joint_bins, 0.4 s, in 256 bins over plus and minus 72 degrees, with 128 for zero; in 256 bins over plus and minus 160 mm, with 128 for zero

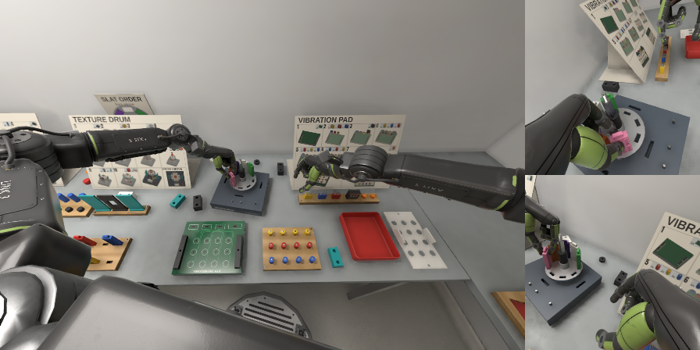R joints 92 38 -105 107 -111 35 -116, 479 -7 164, -17 38 -91, 91 42 0, 28, tips 15 17 124, 15 77 125, 6 43 74, -10 40 66, -21 39 59. L joints 91 62 -112 91 -51 37 155, 496 245 115, -20 -32 -93, -81 58 -3, 0, tips 16 -36 124, 17 -55 125, 7 -45 63, -10 -43 56, -22 -42 50. Torso joints 443. Base. Camera 99 21 609, 64 16 -75, 25 -97 0

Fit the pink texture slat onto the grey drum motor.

128 128 128 128 128 128 128 74 128 128 128 128 128 128 128 128 128 128 128 128 128 128 128 128 128 128 128 128 128 128 17 124 155 139 124 103 140 128 128 128 128 128 128 128 128 128 128 128 128 128
